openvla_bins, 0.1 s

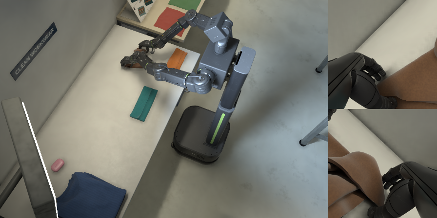R -159 -462 2341, -22 38 90, -85 -53 1, 44, tips 13 11 104, 18 68 106, 4 68 105, -10 69 102, -23 70 92. L -274 -338 2269, -10 45 89, 91 40 -9, 43, tips 13 -11 105, 18 -68 105, 3 -67 105, -10 -68 102, -23 -69 92. Base. Camera 2641, 3 -49 -87

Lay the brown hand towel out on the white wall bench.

128 128 128 128 128 128 143 128 128 128 128 128 128 128 128 128 128 128 128 128 128 128 128 128 128 128 128 128 138 128 128 128 128 128 128 128 128 128 128 128 128 128 128 128 128 128 128
